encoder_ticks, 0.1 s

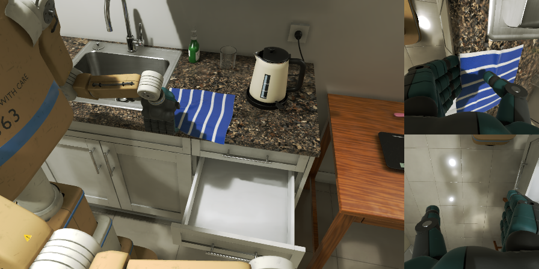R joints 51 12 50 14 -100 -84, 662 -242 1032, 0 0 -100, 0 100 0, 156, tips 0 -96 181, 43 93 184, 14 93 184, -14 93 184, -43 93 184. L joints -16 20 122 -6 -106 -91, 274 454 952, 0 44 -90, 0 90 44, 57, tips 0 42 180, 43 -41 184, 14 -41 184, -14 -41 184, -43 -41 184. Torso joints 719. Camera 595 -426 1784, -14 69 -71, 98 20 0
2630,2190,2620,2211,910,1096,156,0,-96,181,43,93,184,14,93,184,-14,93,184,-43,93,184,1864,2278,3441,1979,843,1015,57,0,42,180,43,-41,184,14,-41,184,-14,-41,184,-43,-41,184,719

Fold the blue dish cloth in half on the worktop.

2630,2190,2620,2211,910,1096,156,0,-96,181,43,93,184,14,93,184,-14,93,184,-43,93,184,1864,2281,3441,1989,843,1019,53,0,37,180,43,-38,184,14,-38,184,-14,-38,184,-43,-38,184,719
